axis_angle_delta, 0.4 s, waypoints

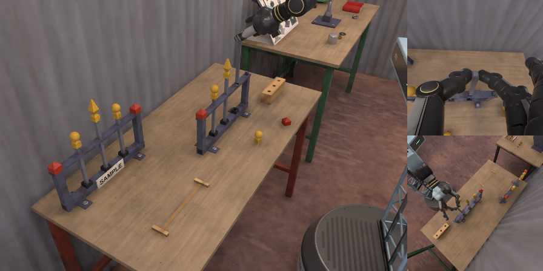R 693 -226 394, 73 -31 -62, -36 -93 4, 5, tips 0 -16 176, 30 94 176, 0 13 178, -30 94 177. Base. Camera 519 1135 964, 18 -77 -61, -97 -23 0

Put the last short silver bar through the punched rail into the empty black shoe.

position: 0.0 0.0 -0.9; rotation: -0.67 -0.26 0.70 0.7; gripper: 0.0; thumb: 0.0 1.8 -0.8; index: 0.0 0.0 0.0; middle: 0.0 -2.8 -1.5; ring: 0.0 0.1 0.0
base: -0.1 0.0 0.0
